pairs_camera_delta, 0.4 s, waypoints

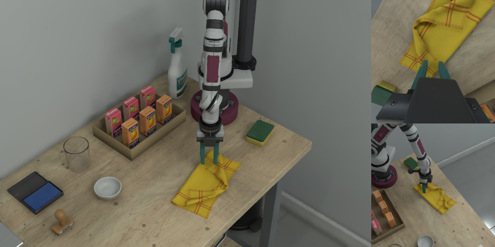R 75 117 1832, 1 75 67, -100 0 1, 28. Camera 2245, 0 -75 -66

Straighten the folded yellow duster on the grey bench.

position x=+0 y=+21 z=+19 rotation rx=+0.0 ry=+1.3 rz=+1.8
